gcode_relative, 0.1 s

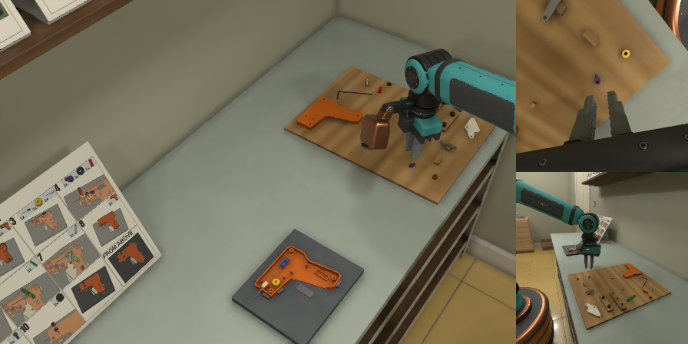R 608 -85 73, 0 1 -100, -97 25 1, 17. Camera -65 717 1060, 60 -34 -73, -53 -85 -4

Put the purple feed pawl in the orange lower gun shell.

G91 G1 X0.0 Y0.2 Z-5.7 A0.4 B0.1 C0.4 S17.2
